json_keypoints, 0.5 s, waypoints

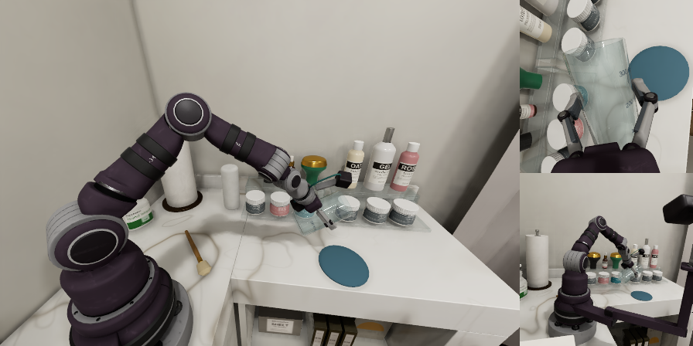R 415 -75 129, 71 -6 -71, -38 -87 -30, 66. Camera 57 -268 418, 56 71 -44, 78 -62 0
{"arm": {"points": [330.2, -67.5, 214.1, 431.3, -37.4, 142.5, 398.4, -112.8, 116.3]}}

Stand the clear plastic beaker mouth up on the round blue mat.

{"arm": {"points": [303.9, -97.5, 145.5, 428.1, -84.1, 129.3, 410.9, -157.8, 117.2]}}
